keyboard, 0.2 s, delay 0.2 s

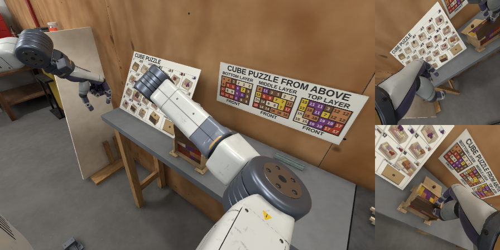R 0 374 489, 9 99 -5, 67 -2 74, 0, tips 15 37 125, 16 56 126, 6 44 65, -10 41 59, -21 41 53. L -301 314 561, 0 100 0, -65 0 -76, 29, tips 15 -16 125, 15 -77 126, 7 -43 74, -9 -40 66, -22 -39 60. Camera 516, 0 59 81, 100 0 0

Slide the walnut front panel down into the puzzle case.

R> f3 i1 j1
